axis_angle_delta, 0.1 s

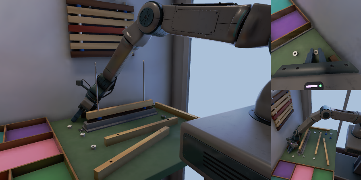R 720 356 16, 27 61 -74, 91 -41 0, 16. Base. Camera -103 461 315, 87 -45 -21, -46 -89 -1

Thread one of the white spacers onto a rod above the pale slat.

position: 0.0 0.0 0.6; gripper: 1.1
base: 0.0 0.0 0.0
